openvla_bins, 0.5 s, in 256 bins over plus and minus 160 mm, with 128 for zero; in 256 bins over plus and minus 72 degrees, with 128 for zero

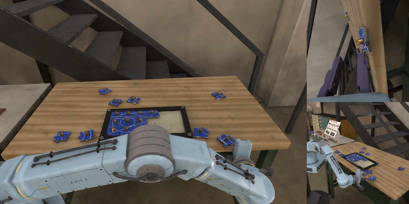R 294 173 721, 13 -34 93, 0 94 34, 28. Base. Camera 594, -3 -83 -56

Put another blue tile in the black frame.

118 147 154 149 129 125 99 128 128 128
